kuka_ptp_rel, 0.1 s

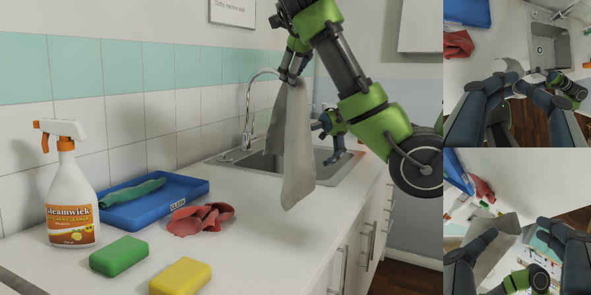R joints 2 6 103 73 -62 151, 572 -35 141, 9 80 -59, -77 -31 -55, 57, tips 0 -38 145, 12 37 147, -12 37 147. L joints 8 32 117 77 -106 120, 592 120 346, 38 -45 -80, -17 -89 42, 0, tips 0 6 141, 12 -6 144, -12 -6 143. Torso joints 694. Base. Camera 281 896 381, 53 -81 -24, -84 -55 1

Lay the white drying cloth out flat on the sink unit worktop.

R: PTP_REL {A1 -0.62, A2 3.74, A3 -2.82, A4 -0.98, A5 -3.24, A6 2.94}
R: GRIP(50.1)
R: SET_thumb({thumb_x 0.0, thumb_y 2.6, thumb_z -1.2})
R: SET_index({index_x 0.0, index_y -1.5, index_z -1.1})
R: SET_middle({middle_x 0.0, middle_y -0.6, middle_z -1.2})
L: PTP_REL {A1 0.01, A2 -0.02, A3 0.08, A4 0.02, A5 -0.01, A6 0.05}
